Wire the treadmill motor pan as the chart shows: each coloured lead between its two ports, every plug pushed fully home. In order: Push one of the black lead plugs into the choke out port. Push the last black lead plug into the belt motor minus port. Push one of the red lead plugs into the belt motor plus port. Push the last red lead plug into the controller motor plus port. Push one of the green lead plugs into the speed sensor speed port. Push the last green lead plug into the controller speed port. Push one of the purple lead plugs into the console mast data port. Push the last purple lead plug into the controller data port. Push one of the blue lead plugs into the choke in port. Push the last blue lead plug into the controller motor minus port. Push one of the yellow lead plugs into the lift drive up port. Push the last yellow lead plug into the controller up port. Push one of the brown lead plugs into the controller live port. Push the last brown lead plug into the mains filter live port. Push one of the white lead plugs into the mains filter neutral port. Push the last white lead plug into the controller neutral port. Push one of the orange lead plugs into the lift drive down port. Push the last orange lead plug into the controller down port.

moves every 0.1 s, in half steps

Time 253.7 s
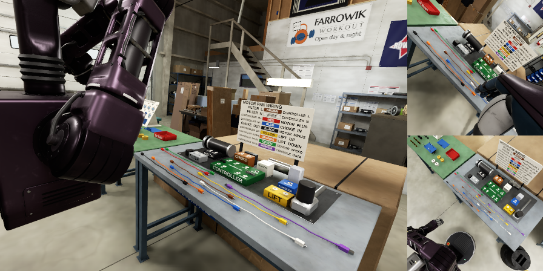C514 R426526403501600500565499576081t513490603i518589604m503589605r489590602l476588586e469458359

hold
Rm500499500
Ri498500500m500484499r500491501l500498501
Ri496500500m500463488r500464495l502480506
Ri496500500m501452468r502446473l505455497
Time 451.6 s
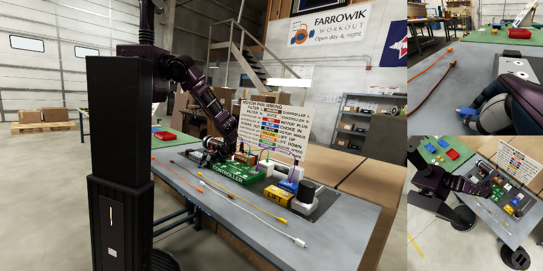C514 R506611519449577462440500580001t513530605i513550605m505537558r492534552l483533547e528538469

R500458500506500492500t500512496i502489496m500500497r500500498l500500498
R497446497512500484500t500508498i501493498r500500498l500500498
R495444497519502475500t500507498m500500497r500500498
R494442495524504469500t500506498i501494498r500500498e544440440
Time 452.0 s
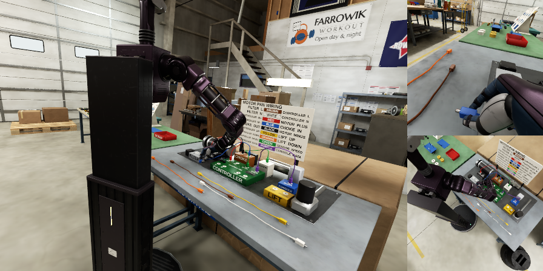C514 R506601519460587471441500581002t513529605i513551605m505537555r492534550l482533545e535531460

R494438495523506468500r500501499l500501499
R496434495523506468500r500501499
R500432494522506470500m500500501
R508430491522506470500t501508498i501493498
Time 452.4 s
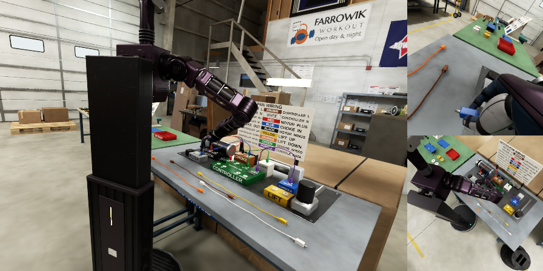C514 R507588518481597487444500583002t513529605i513551605m505537555r492535549l482534544e543517450

R516430491521508468500t501507498i501494498m500501500
R526434490521508468500t501508498i501493498
R537442491521508468500t501509497i501492497
R547448490521508466500t501507498i501493498r500501499l500501499
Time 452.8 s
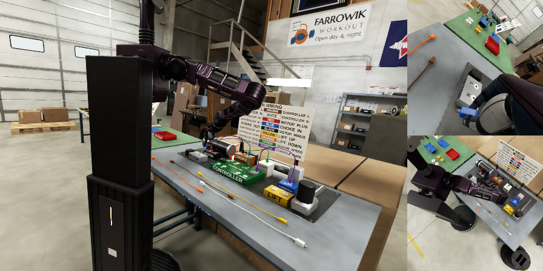C514 R515575516503600503449500586002t514530605i513551605m505538554r492535549l482534544e547503442

R554456492520510464500t501509497i501492497
R561464495518510465500t501510497i502490497m500500499
R570470501518510465500t500508497i501492497
R574478508518510465500t500506498i501494498
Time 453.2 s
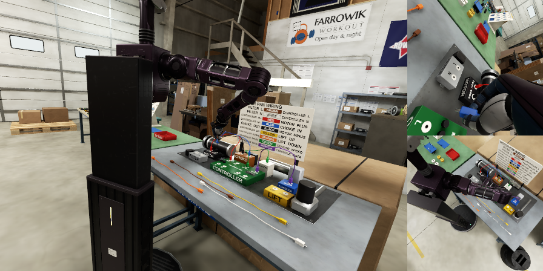C514 R529568516528595514455500589002t514530604i513551605m505538553r492536548l482535543e549490439

R576486514516510466500m500500501
R577494518516512466500t501508498i501492498
R578500522516512464500t501507498i501494498
R576510522515512462500i501493498r500499501l500499501
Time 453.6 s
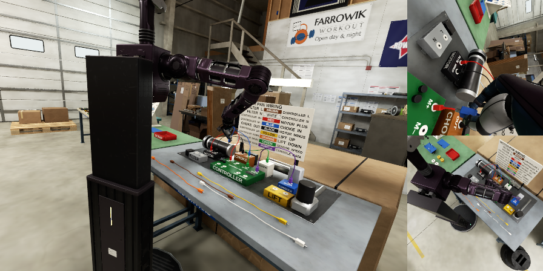C514 R546566519551583521462500593002t514530604i513551605m505538554r492536548l482535543e549488438

R574522523513512462500t501508498i502491498
R563546520513512462500t501510497i502490497m500500499r500500499l501500500
R547568517512512465500t501511496i502489496l500501499
R524590509507508477500t501513496i501488496
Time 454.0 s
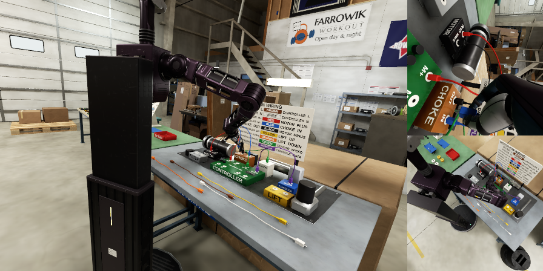C514 R558576523571566523470500595002t514530604i514550605m505538554r492536548l482535543e546504438

R507598502503504489500t501514495i501487495m500500499e460598506
R496588499501502496500e464576507
R496566499
R496536501
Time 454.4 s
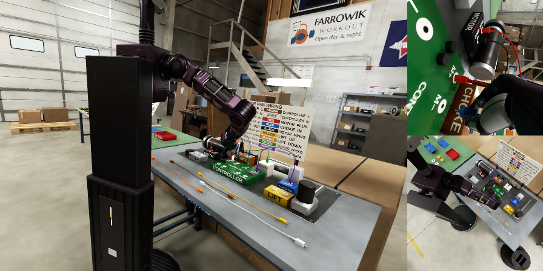C514 R559592523574564523471500596002t514530604i513551605m505538553r492536547l481535543e539520439

R498514501t501509497i501491497
Rt501506498i501494498
Rm500500501r500500501
Rm500500502l501499501
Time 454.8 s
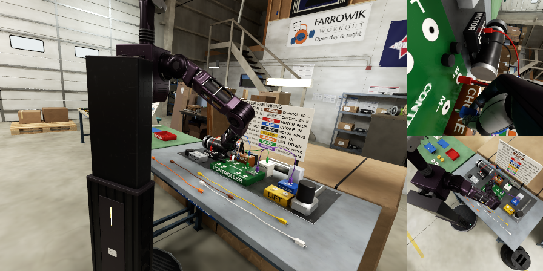C514 R559593523574564523471500596002t514529604i513551605m505538553r492536548l481535543e538522439

Rt501508498i501492498
Rt501509497m500500501
Rm500500499r500500499
Ri502491497l500501499
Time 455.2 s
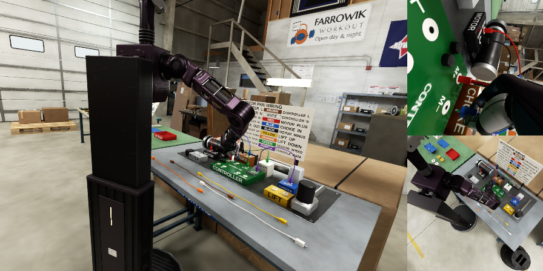C514 R559593523574564523471500596002t514530604i513551606m506538554r492536548l482534544e538522439

hold
hold
hold
R497502499506500500500
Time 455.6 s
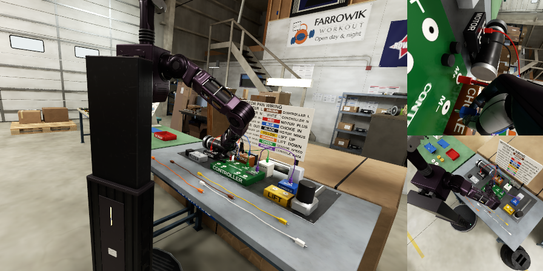C514 R559593523574564523471499596002t514530604i514551605m506538553r492536547l482535543e538522439

R499506498511500503500
R499508496514500504500
R498510494514500504500
R498512494
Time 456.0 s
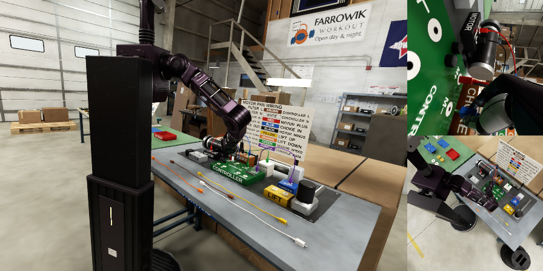C514 R559595522572563529471490595002t514530604i514551605m506538553r492536547l482535543e534525436

R499514496
R500512500
R498512501
R499510503
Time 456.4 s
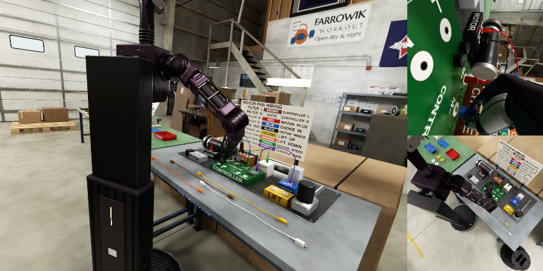C514 R559597522572563529471490595002t514530604i514551605m506538553r492536547l482535543e532528436

R498508501
R498506501t501509497i501490497
Rt502511497i501488496m500500499
Rt502513496i502486495
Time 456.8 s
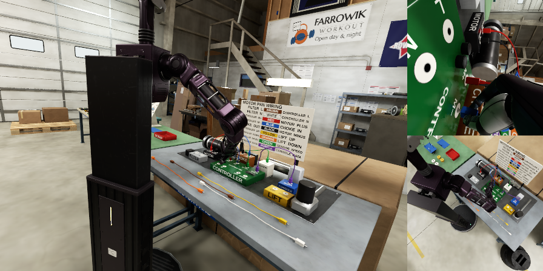C514 R559598522572563529471489595002t513530604i513551605m506538553r492536547l482535543e531529436

Rt503515495i503484494
Rt503516494i503482493
R500504500t503521491i504477490
R500508500t503522490
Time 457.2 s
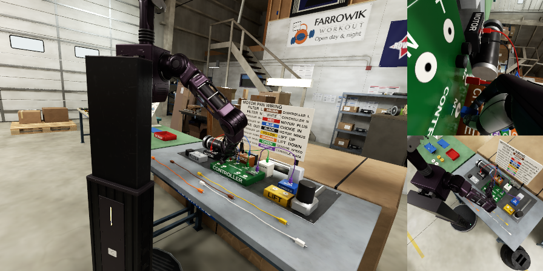C514 R559598522572563529471489595001t514531604i513551605m506538553r492536547l482535543e531529436

R500510500
R500512500
R500514500t504521491
R500516500
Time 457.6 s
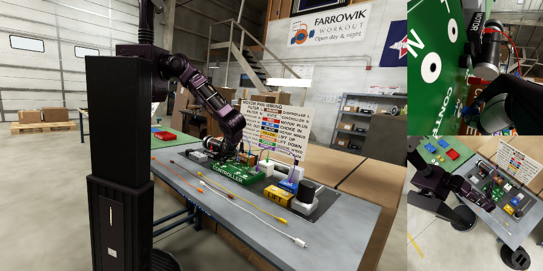C514 R559599522572563529471489595000t512532604i513551605m506538553r492536547l482535543e530530436

R499518498
R501518497
R501516497
hold
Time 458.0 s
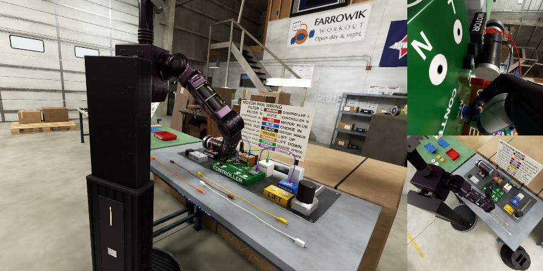C514 R559600522572563530471489595000t511533604i513552606m506538553r492536547l482535543e529531436

Rt507519491i505476489
hold
hold
R503508501487500498500t503509497i502487496
R498504501477500495500t500499500i500499500
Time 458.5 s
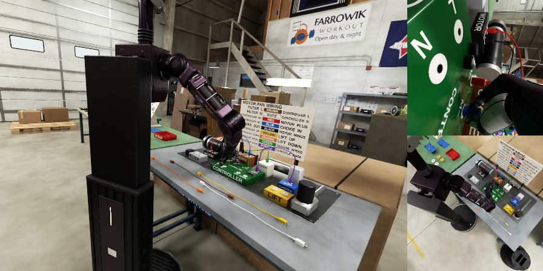C514 R559600522573563527471493595000t512533603i513553606m506538553r492536547l482535543e530530437

R489498497480500496500t500497500i500502500
R474486491t500496500i500503500
R452456488497506499500t500490500i500506499m500500502r500500501l500500501
R438428484500512500500t500490501m500499506r500499504l500500503
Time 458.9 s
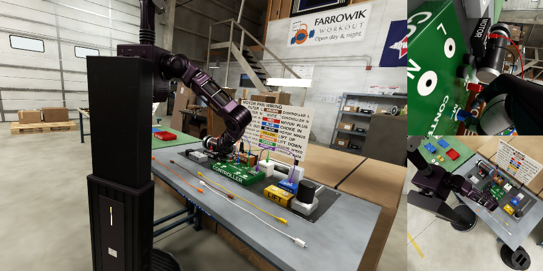C514 R553595520574563521473500596009t511526603i513558606m506537553r492536548l482535543e534525437

R443410480500522500500t501492501i500502500m500498506r500499503l500499503
R463410474500534500500m500499506r500499505l501498505
R503430457500540500500m500500505r500499504l501498503e520460490
R539456437497542499500m500500502r500499504
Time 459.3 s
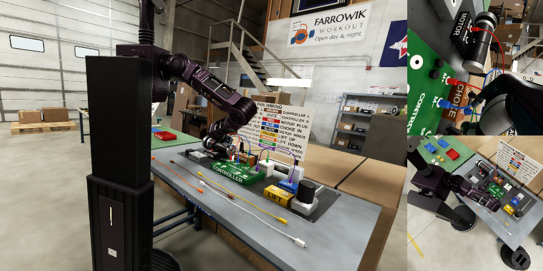C514 R549579512577564504495500600015t512521604i513559606m506536561r492534553l482533548e538517434

R564478423499542498500m500500502l500500501
R572492421499542498500m500501501l500500502
R570498428500540500500
R564498438499536498500
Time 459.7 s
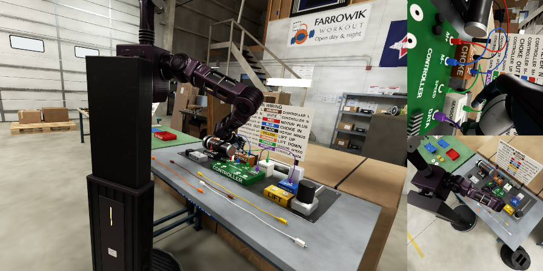C514 R563578495575564482523500597015t512520604i513559606m506537562r492534555l482533550e542507431

R541498462499522498500
hold
hold
hold
